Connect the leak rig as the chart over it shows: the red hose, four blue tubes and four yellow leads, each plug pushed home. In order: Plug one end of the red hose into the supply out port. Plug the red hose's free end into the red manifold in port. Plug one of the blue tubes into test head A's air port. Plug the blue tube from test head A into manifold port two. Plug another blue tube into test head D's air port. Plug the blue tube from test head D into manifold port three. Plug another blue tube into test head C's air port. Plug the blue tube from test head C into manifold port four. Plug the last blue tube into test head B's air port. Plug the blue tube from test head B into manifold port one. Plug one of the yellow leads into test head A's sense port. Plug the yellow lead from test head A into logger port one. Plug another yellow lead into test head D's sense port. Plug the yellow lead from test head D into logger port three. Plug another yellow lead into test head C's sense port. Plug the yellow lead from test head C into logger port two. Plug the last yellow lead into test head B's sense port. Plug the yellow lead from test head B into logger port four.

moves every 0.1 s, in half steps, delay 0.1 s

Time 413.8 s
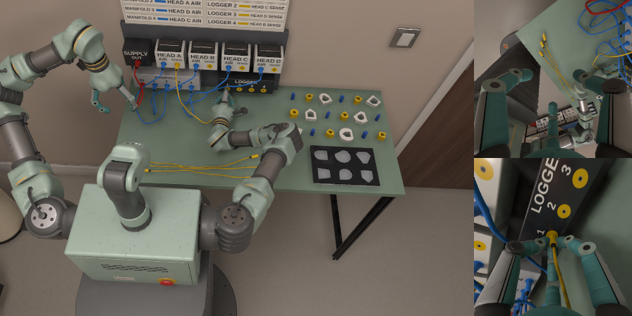C558 R501776498510507599489599494003t500488645i510506646m497502644e547732414 L423715433518598499503500600074t500544647i539478647m461477646e353688413

R502496518
R503496510
R508494501502500500500t500517490i478485481m521489481
R507494491m522489480
R507496487t500498503i501499503m500501503
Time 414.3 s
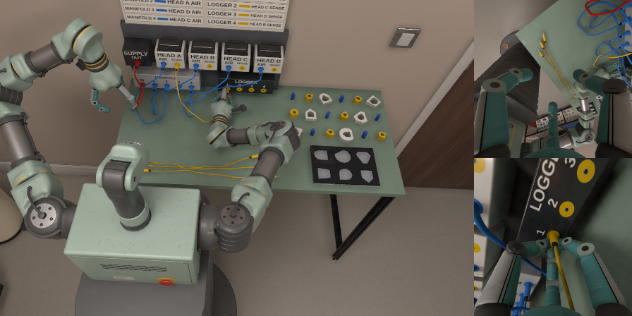C558 R499776501509507599489599494000t500491643i505505644m498500643e546732414 L422715433518598499503501600074t500544647i539478647m461477646e353688413

R507496487
Rt500501502i500496502
Rt500499500i496494499m499502500
Rt500509495i490490492m511495492
Rt500518490i479484483m522489483
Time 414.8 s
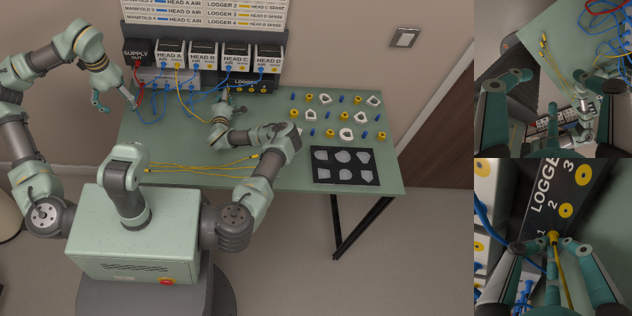C558 R500776499509507599489599494002t500487647i507508648m496501647e547732414 L423715433518598499503500600074t500544647i539478647m461477646e353688413

Rt500521487i476482478m526487479
Rt500513492i484487486m516493487
Rt500499497i501497496m497504497
Rt500490500i514504500m484511501
Rt500489501i515505501m483512502
Rt500491502i513504502
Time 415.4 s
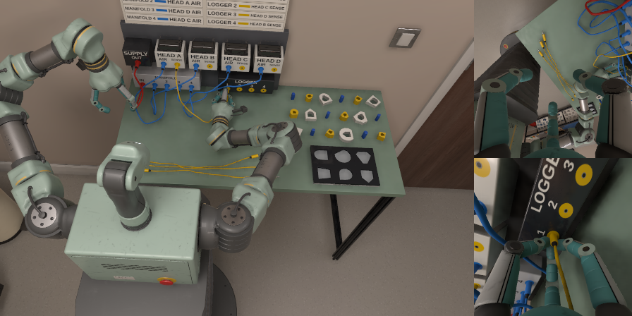C558 R500776499509507599489599495005t500486645i507508644m494502643e547732414 L422715433518598499503500600074t500544647i539478647m461477646e352688413

Ri507502501
Ri502500501m498502501
hold
hold
R502496498498500500500
R503496494492496501500
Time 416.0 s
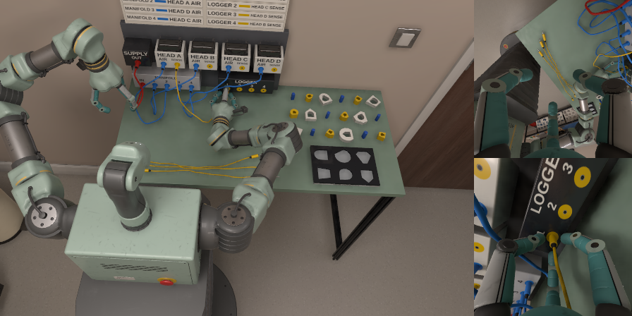C558 R501776499510506599489599495030t500477647i520512647m480512647e547732414 L423715433518598499503500600074t500544647i539478647m461477646e353688413

R509492491484492500500e514462500
R511492491480488500500e518446500
R509492491478488501500e520446498
R507494493e516464496
R501496494492496501500
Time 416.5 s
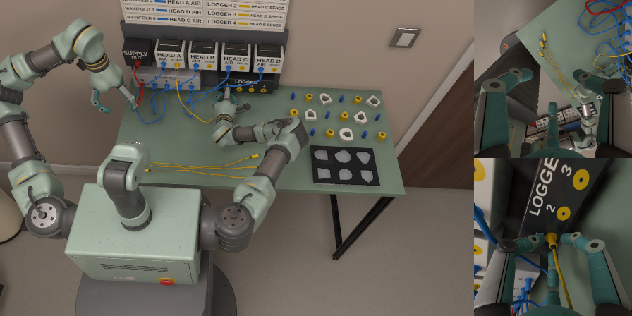C558 R502775498504517598490598484030t500477647i520511647m480512647e551724413 L423715433518598499503500600074t500544647i539478647m461477646e353688413

hold
R500496498t500504500i496497500m504498500
Rt500505500i495497500m504497500
Rt500505500i495497500m504497500
Rt500505500i495497500m505497500
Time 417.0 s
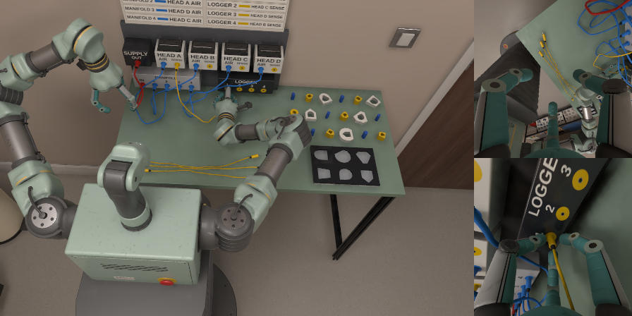C558 R502775498502521598490597480026t500479647i518510647m482511647e552722413 L423715433518598499503500600074t500544647i539478647m461477646e353688413

Rt500505500i495497500m505497500
Rt500505500i494497500m505497500
Rt500505500i494497499m505497500
Rt500500499i498499499m505497500
Rt500502499i497498498m501499499
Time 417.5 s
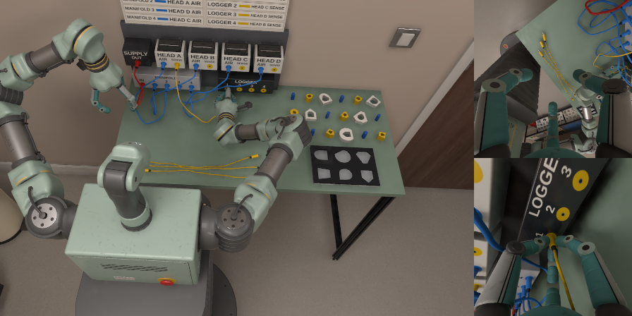C558 R502775498502520598490597480010t500486647i511506648m489506647e552722413 L423715433518598499503500600074t500544647i539478647m461477646e353688413

Rt500511495i486492492m512493492
Rt500518491i478487485m520489485
Rt500518490i477486484m521488485
hold
hold
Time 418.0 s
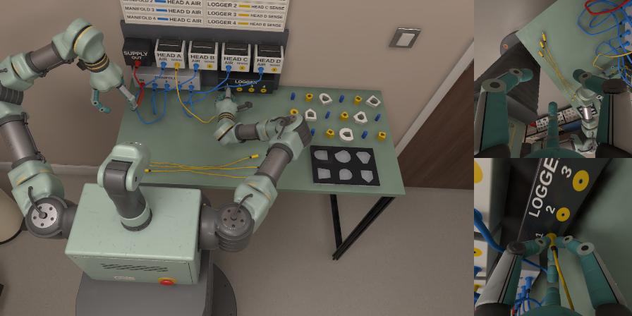C558 R502775498502520598490597480006t500488646i509506647m491505646e552722413 L423715433518598499503500600074t500544647i539478647m461477646e353688413

R500498502
R499498508
R500498514
R500498520t500519489i476485482m523487483
Rt500521488i474483479m526485480
Rt500523486i471481476m528483477
Ri471482476
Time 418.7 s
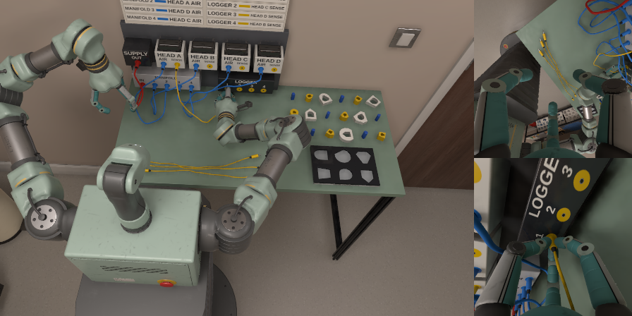C558 R502775499502520598490597480005t500489646i508506646m491506646e551722413 L423715432518598499503500600074t500544647i539478647m461477646e353688413

R501498512
R501498506
R500498502
R500498500
hold
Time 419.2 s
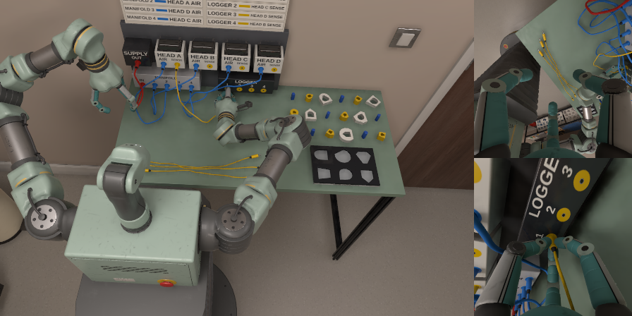C558 R502775498502520598490597480005t500489645i508506646m491505646e551722413 L423715433518598499503500600074t500544647i539478647m461477646e353688413

hold
hold
Rt500512494i484490490m515491490
Rt500499500i499500500m501500500
Rt500499500i501501500m499501500
Rt500498500i502501500m498501500
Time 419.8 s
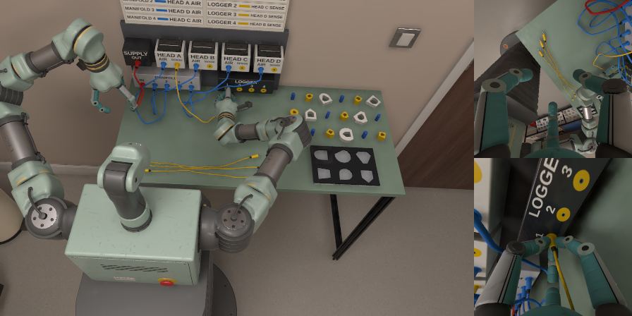C558 R502775498502520598490597480008t500487646i509507647m490506646e552722413 L423715433518598499503500600074t500544647i539478647m461477646e353688413

Rt500497499i503502499m497502499
Rt500492500i508504500m492504500
Rt500485500i512506500m489506500
Rt500489501
Rt500496501m494503501
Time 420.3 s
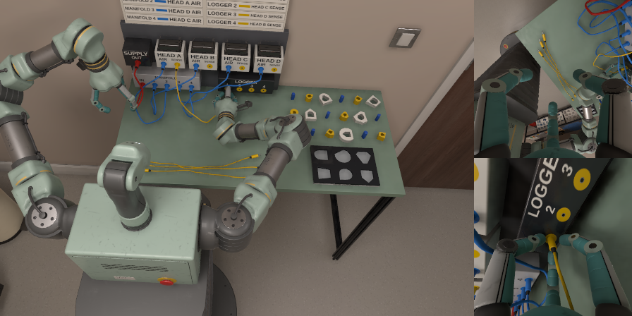C558 R502775499502521598490597480030t500475646i519512647m481511646e551722413 L423715433518598499503500600074t500544647i539478647m461477646e353688413

hold
Rt500501500i501500500
hold
R500490486
R502478462498502502500
R505466439494504505500e528480485
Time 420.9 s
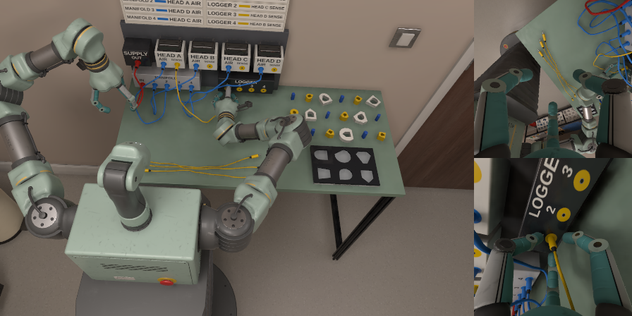C558 R502775499502521598490597480036t500474647i523513647m477513647e552722413 L423715433518598499503500600074t500544647i539478647m461477646e353688413

R509456424489506509500e540470477
R511452422485510514500e541468475
R511456424480512520500e537468476
R512460430477516525500e534466478
R517468436473518527500e530464476 Le502502502
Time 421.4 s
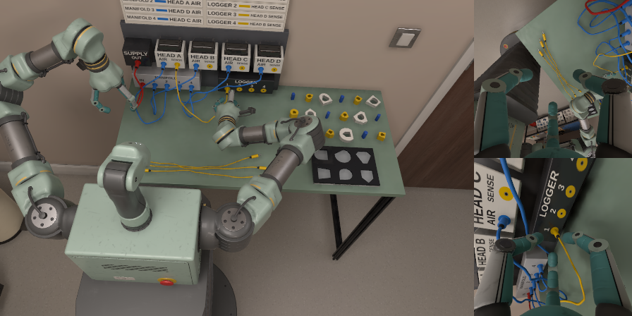C558 R504766482506531595479593471036t500474647i523513647m477513647e560716408 L423715433518598499503500600074t500544647i539478647m461477646e353688413

R519472439471520529500e530466476
R517476440469520530500e528464477
R517478442469520530500e524464477
R516480444469520530500e522460477
R516480446469520532500
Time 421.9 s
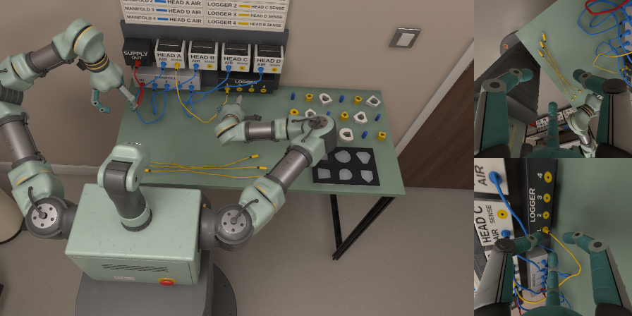C558 R509762469510553585454578457037t500474647i523513647m477513647e567709402 L423715433518598499503500600074t500544647i539478647m461477646e353688413

R516480446467520532500
R516478448467520532500
R516476450467520530500
R517478454469520530500
R515478454469520530500
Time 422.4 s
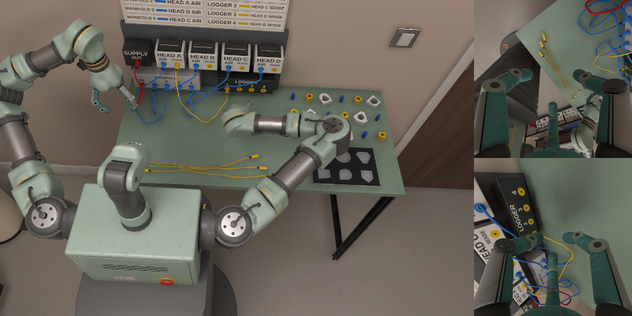C558 R512758458506573568431553450037t500474647i523513647m477513647e573700395 L423715433518598499503500600074t500544647i539478647m461477646e353688413

R517480454469520532500
R515480454469520532500
R515482454467520532500t500492500i507504500m493505500
R517486454467518530500t500489500i510505500m490506500
R519490456469518530500
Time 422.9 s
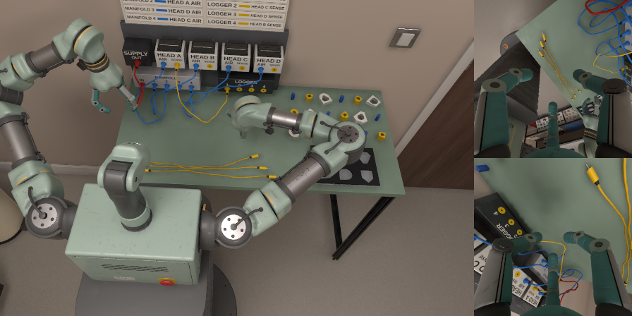C558 R516755448496587549415522453044t500469647i526515647m474515647e579696386 L423715433518598499503500600074t500544647i539478647m461477646e353688413

R521494457469520530500
R523498457469520532500
R524502459467520532500
R524504459469520532500
R524506459469520530500
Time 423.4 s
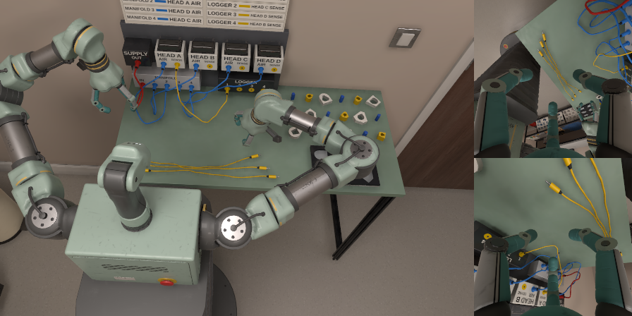C558 R520755439482593531407494463059t500463647i533518647m468519647e586697376 L423715433518598499503500600074t500544647i539478647m461477646e353688413

R525506457469520530500
R525504457467518530500
R525504457467518532500
R523504457469520532500
R523506457469520530500
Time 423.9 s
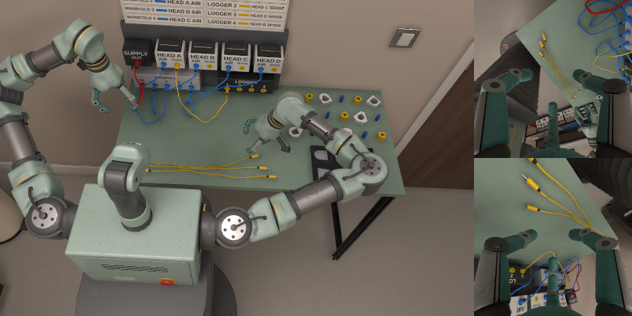C558 R526756429461591511408463484059t500463647i533518647m468519647e591702367 L423715433518598499503500600074t500544647i539478647m461477646e353688413

R524506459469520530500
R518504468475516525500
R510500481
R503498492
R498498496498500500500
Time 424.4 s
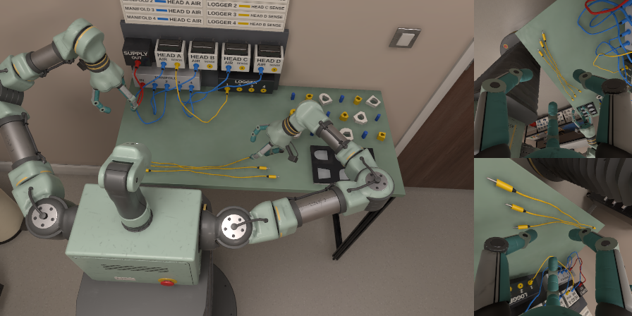C558 R530758422446584501416446503059t500463647i533518647m468519647e594706358 L423715433518598499503500600074t500544647i539478647m461477646e353688413

hold
hold
B499496500
B496485502
B493472504
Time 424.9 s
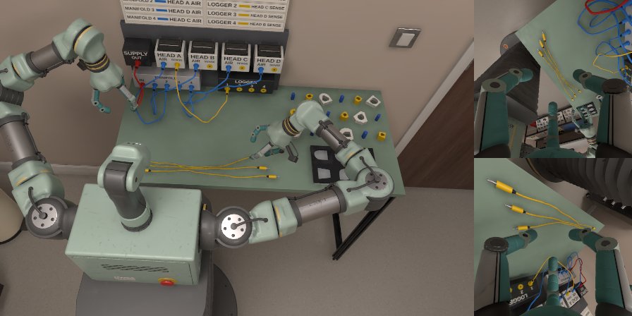C558 R530758422446584500416446503059t500463647i533518647m468519647e595707358 L423715433518598499503501600074t500544647i539478647m461477646e353688413

B492464505
B492467504
B495479502
hold
hold
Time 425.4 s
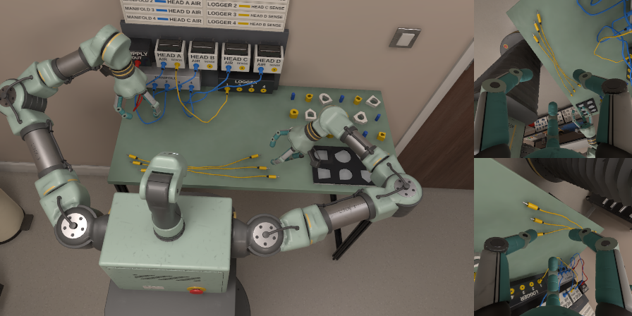C558 R547758418445583500417445502059t500463647i533518647m468519647e609707356 L441715427517599500502500600074t500544647i539478647m461477646e367688407

hold
hold
hold
hold
hold
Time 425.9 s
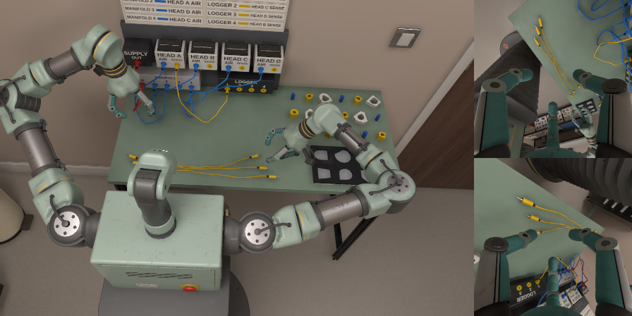C558 R543758419446584500416446502059t500463647i533518647m468519647e609707356 L436715428518598499501500600074t500544647i539478647m461477646e366688407

hold
hold
hold
hold
hold
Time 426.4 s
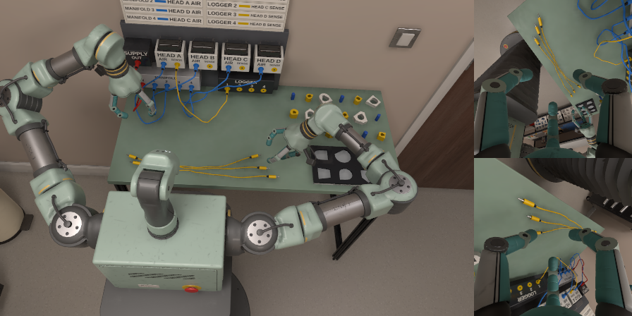C558 R543758419446584500416446502059t500463647i533518647m468519647e609706356 L436715429518598499501501600074t500544647i539478647m461477646e366688407

L508536479498500504500t500504500i503498500m496498500
L514576460497500508500t500513500i511494500m489494500
L519606446495502511500t500520500i517490500m483490500
L518608442495502511500t500525500i522487500m479488500
L518608440493502513500t500526500i522487500m479488500
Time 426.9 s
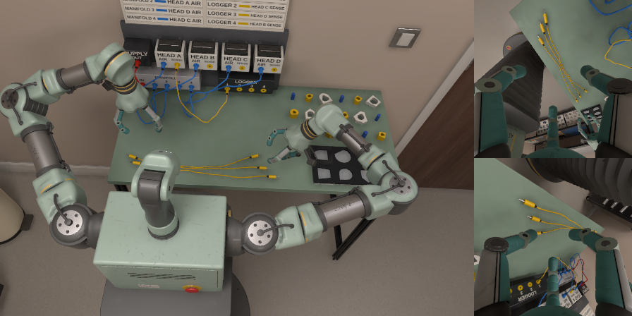C558 R543758419446584500416446502059t500463647i533518647m468519647e609707356 L439728422513599497502502600105t500561647i552470647m448470647e367694409

L516608440493502513500i515491499m484491499
L518610442493502513500t500507499
L518608444495502511500
L517606448495500509500
L516600456497500506500
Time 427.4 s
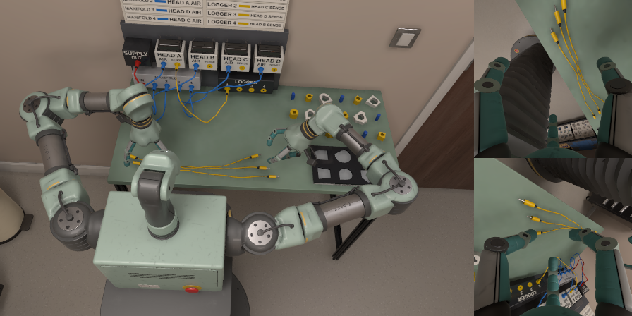C558 R543758419446584500416446502059t500463647i533518647m468519647e609707356 L443753410504600493502507600142t500582647i570459647m429459646e372708415

L513592467497500506500
L512586477e519570504
L511580487e514564501
L507576491
L505568493
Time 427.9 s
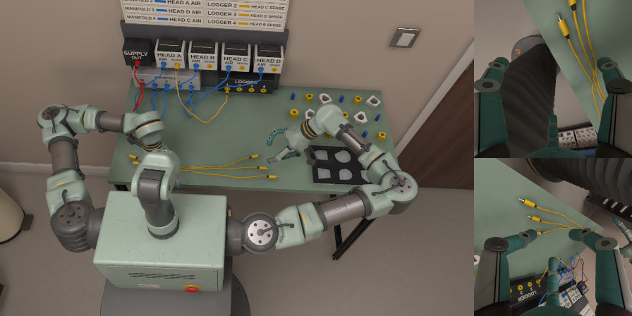C558 R543758419446584500416446502059t500463647i533518647m468519647e609706356 L446771404500600491502509600142t500582646i570459646m429459646e377723417

L505558493
L504546496
L502538496
L500530498
L502526502
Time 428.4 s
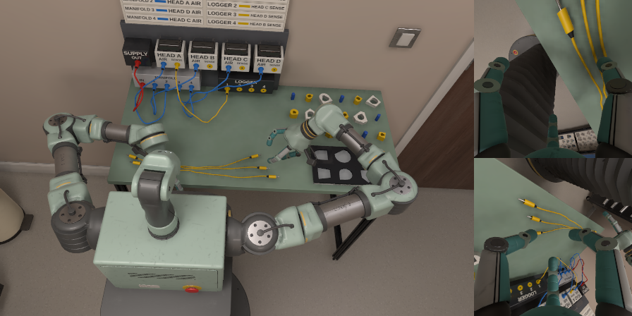C558 R543758419446584500416446502059t500463647i533518647m468519647e609707356 L447785404500600491502509600142t500582646i570459646m429459646e378732416

L505516514
L511504527
L514500539
L514500543t500502500
L514500543
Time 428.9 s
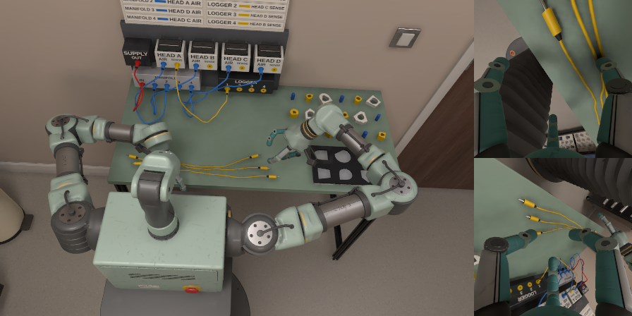C558 R543758419446584500416446502059t500463647i533518647m468519647e609707356 L450787408500600491502509600142t500580647i570459646m429459646e380733416

L514500543
L514500543t500503499
L512500543
L512500543
L512500543
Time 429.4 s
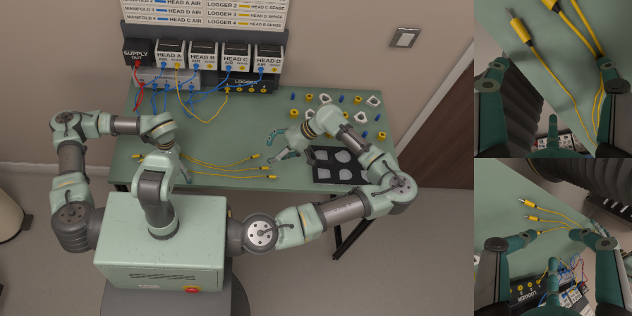C558 R543758419446584500416446502059t500463647i533518647m468519647e609707356 L453787418500600492502508600142t500582647i570459646m429459646e383731417

L514500543
L512498541
L509482527t500502499
L505466512t500497499i496502500m505503500
L504458504500504500500t500488500i489506500m511507500
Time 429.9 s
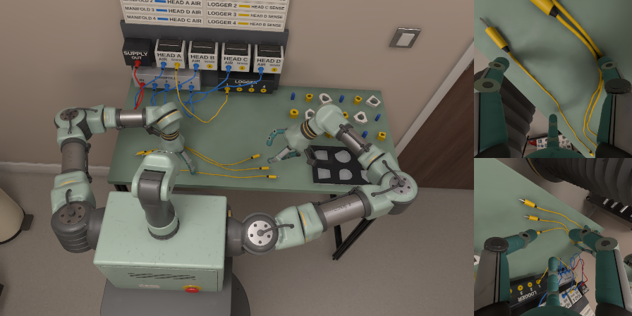C558 R543758419446584500416446502059t500463647i533518647m468519647e609707356 L456786426500600491502509600142t500583646i570459646m429459646e386729419

L506464503502506500500t500487500i490506500m511506500
L509476511504508500500t500489500i490506500m510506500
L512486519504510500500t500493500i490506500m511506500
L515494525504512500500t500495500i490506500m511506500
L517498528504512498500t500495500i490506500m511506500
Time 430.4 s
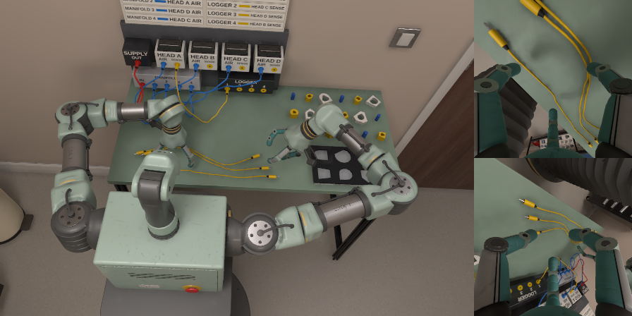C558 R543758419446584500416446502059t500463647i533518647m468519647e609707356 L458780429500600493507507599111t500566647i554469647m446469647e389724420

L517500528506512497500t500494500i490506500m511506500
L515500529506512499500t500492500i490506500m511506500
L515500527506512499500t500491500i490506497m511506496
L517500528506512499500t500490500i490506493m510506492
L517500528506512499500t500491500i490506489m512507487
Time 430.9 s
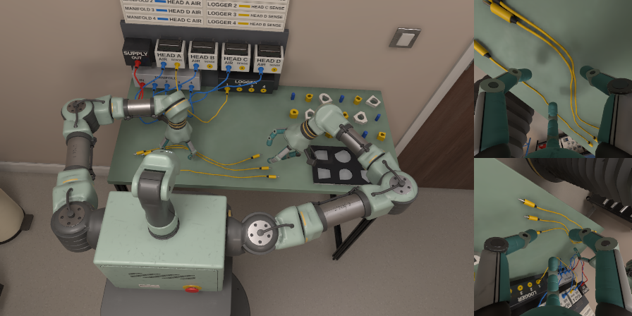C558 R543758419446584500416446502059t500463647i533518647m468519647e609707356 L462781436500600496517504599078t500554647i538478645m464479644e393722422

L517498526506512499500t500491500i489506489m510506490
L512498517t500488493i490506493m509505494
L505498508t500488490i491505497m508505498
Lt500488488i491505499m510506500
Lt500489492i495503499m504503500
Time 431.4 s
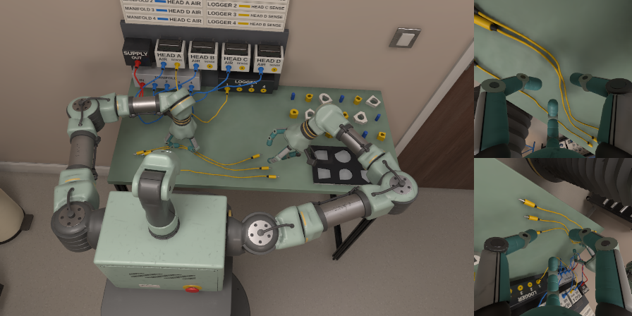C558 R543758419446584500416446502059t500463647i533518647m468519647e609707356 L465781440500600499523501597042t500536639i522487633m479488633e397721423

Lt500491496i495503500m505503500
Lt500494499i496502500
Lt500495500
Lt500496500
L496496498i499501499m501500499
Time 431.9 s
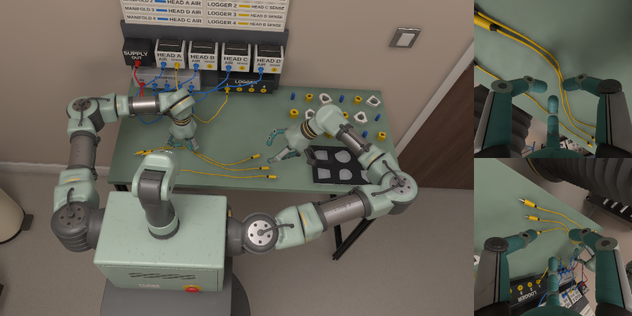C558 R543758419446584500416446502059t500463647i533518647m468519647e609707356 L465781440500600499523501597024t500524633i516491633m485491633e397721423

Lt500496498i495503497m505503497
Lt500496500i500501500m499500500
L498498496t500497499i498501499m502501499
Lt500495498i494503497m505503497
Lt500499500i502499501m498499501
